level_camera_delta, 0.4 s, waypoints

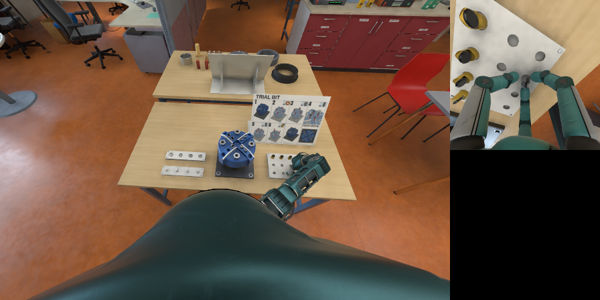R 379 774 333, 0 100 0, -8 0 -100, 26, tips 0 -21 153, 18 10 152, -18 11 153. Camera 808, 0 85 53, 100 0 0

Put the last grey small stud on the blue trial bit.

R500503500500500500493t500505500i496498500m504497500
